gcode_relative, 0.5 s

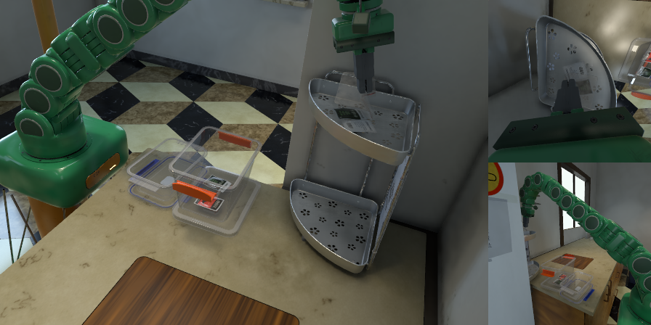R 840 24 383, 28 2 -96, -91 -32 -27, 1. Camera 869 -685 669, -27 77 -58, 92 38 7

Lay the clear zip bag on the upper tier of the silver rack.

G91 G1 X11.7 Y3.6 Z-3.2 A0.2 B-0.5 C0.0 S0.0
